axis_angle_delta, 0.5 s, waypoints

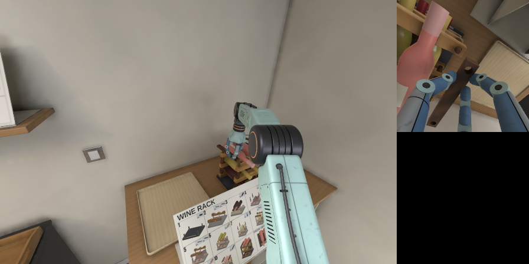R 540 -296 285, 0 9 -100, -3 100 9, 21, tips 0 -19 151, 13 13 150, -13 13 151. Base. Camera 50 168 743, 80 -41 -44, -45 -89 0

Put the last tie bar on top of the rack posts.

position: -0.7 -2.1 -1.9; rotation: -0.28 0.06 -0.96 1.5; gripper: 0.7; thumb: 0.0 2.1 -0.9; index: -0.6 -1.4 -0.5; middle: 0.7 -1.4 -0.5
base: 0.0 0.0 0.0
